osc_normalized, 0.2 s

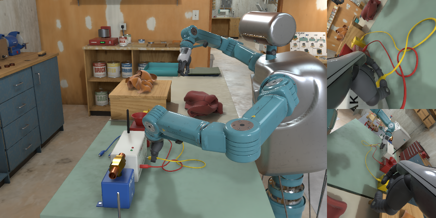R 481 -228 222, 0 0 -100, 21 98 0, 12, tips 17 27 106, 18 66 108, 6 43 74. L 513 296 31, 20 2 -98, -11 99 0, 1, tips 18 -34 106, 20 -56 107, 7 -45 63. Camera 262 1313 570, 20 -93 -32, -98 -21 0

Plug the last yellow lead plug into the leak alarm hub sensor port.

[0.000, 0.000, 0.000, 0.000, 0.000, 0.000, 0.73, 0.000, 0.000, 0.000, 0.000, 0.000, 0.000, 0.000, 0.000, 0.000, 0.033, 0.006, 0.000, 0.000, 0.000, 0.000, 0.99, 0.000, 0.000, 0.000, 0.000, 0.000, 0.000, 0.000, 0.000, 0.000]
